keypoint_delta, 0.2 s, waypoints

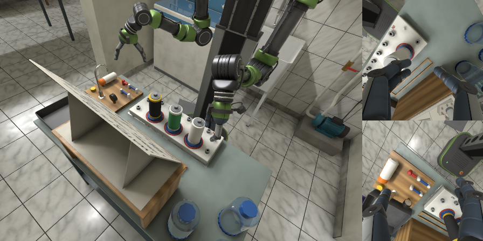R -206 547 880, 0 100 0, 99 0 12, 126, tips 0 -75 145, 12 74 146, -12 74 146. L 174 510 397, 0 100 1, 4 1 -100, 45, tips 0 32 145, 12 -31 146, -12 -31 147. Base. Camera 750, 9 76 65, 99 -12 0

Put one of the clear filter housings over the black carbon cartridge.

R500500500t500500500i500500500m500500500 L521498439498499490502500504t500504500i500497500m500497500 B500500500
